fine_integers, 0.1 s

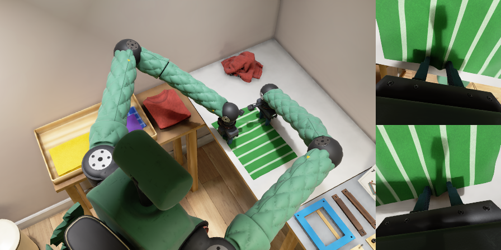R 882 101 14, 1 0 -100, 33 94 0, 38. L 677 173 14, 0 0 -100, -33 -94 0, 38. Base. Camera -187 -426 1620, 41 40 -82, 67 -74 -4
88195,10118,1370,5290,30909,5,3835,67731,17308,1369,30942,-5286,-24,3816,0,0,0

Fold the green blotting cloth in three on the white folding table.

88129,10126,1103,5285,30926,-11,3238,67744,17345,1114,30915,-5298,-63,3225,-1,2,1
